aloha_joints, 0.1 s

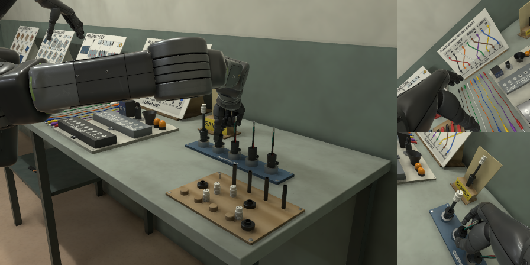R joints 117 53 -115 87 115 -45 -5, 587 -247 859, -12 14 -98, 85 53 -3, 19, tips 15 23 125, 15 71 126, 7 44 73, -10 40 63, -22 39 59. L joints 115 71 -57 108 87 -103 35, 439 361 1104, 0 0 -100, -100 0 0, 96, tips 15 12 123, 21 -106 124, 4 -106 125, -13 -107 122, -28 -104 102. Torso joints 180. Base. Camera -113 -926 1197, 64 70 -32, 74 -68 0
[2.005, 1.244, -1.002, 1.892, 1.520, -1.805, 0.608, 1.00, 0.015, 0.012, 0.123, 0.021, -0.106, 0.124, 0.004, -0.106, 0.125, -0.013, -0.107, 0.122, -0.028, -0.104, 0.102, 2.035, 0.933, -2.009, 1.515, 1.999, -0.777, -0.085, 0.20, 0.015, 0.023, 0.125, 0.015, 0.071, 0.126, 0.007, 0.044, 0.073, -0.010, 0.040, 0.063, -0.022, 0.039, 0.059, 0.180, 0.000, 0.000, 0.000]

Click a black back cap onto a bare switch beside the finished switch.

[2.004, 1.244, -1.002, 1.892, 1.520, -1.805, 0.608, 1.00, 0.015, 0.012, 0.123, 0.021, -0.106, 0.124, 0.004, -0.106, 0.125, -0.013, -0.107, 0.122, -0.028, -0.104, 0.102, 2.037, 0.934, -2.007, 1.513, 2.001, -0.782, -0.086, 0.20, 0.015, 0.023, 0.125, 0.015, 0.070, 0.126, 0.007, 0.044, 0.075, -0.010, 0.040, 0.065, -0.021, 0.039, 0.060, 0.180, 0.000, 0.000, 0.000]
